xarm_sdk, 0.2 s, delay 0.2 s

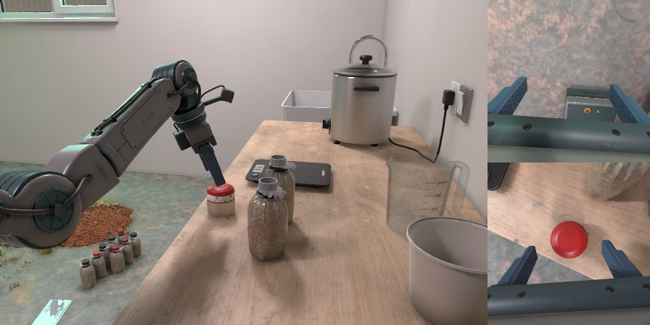R 778 -520 96, 17 -29 -94, -87 -50 0, 87. L 725 239 22, 0 0 -100, 0 -100 0, 110. Camera 8 -755 396, 92 20 -33, 21 -98 0
right.set_servo_cartesian([778.0, -520.1, 96.5, -180.0, -19.9, -60.0])
right.set_gripper_position(675)
left.set_servo_cartesian([724.8, 239.3, 22.1, -179.9, 0.0, 0.0])
left.set_gripper_position(850)

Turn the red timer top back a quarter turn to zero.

right.set_servo_cartesian([779.2, -522.2, 87.7, -179.9, -19.9, -60.2])
left.set_servo_cartesian([724.9, 239.3, 22.1, -179.9, 0.0, 0.0])
